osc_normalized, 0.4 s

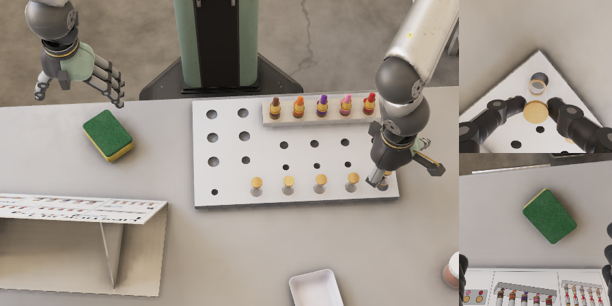R 451 -250 1076, 0 0 -100, 0 100 0, 126, tips 0 -75 145, 23 74 147, 0 74 147, -23 74 147. L 585 322 975, -4 4 -100, 72 -69 -5, 17, tips 0 19 145, 23 -95 136, 0 -16 146, -23 -90 139. Base. Camera 1197 31 2255, -46 0 -89, 3 100 -2

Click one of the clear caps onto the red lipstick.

[-0.002, 0.000, 0.001, 0.000, 0.000, 0.000, -1.00, 0.000, 0.000, 0.000, 0.000, 0.000, 0.000, 0.000, 0.000, 0.000, 0.000, 0.000, 0.000, -0.385, -0.024, 0.304, 0.000, 0.000, 0.000, 0.96, 0.000, 0.000, 0.000, 0.000, 0.022, 0.011, 0.000, 0.000, 0.000, 0.000, 0.007, 0.005, 0.000, 0.000, 0.000]
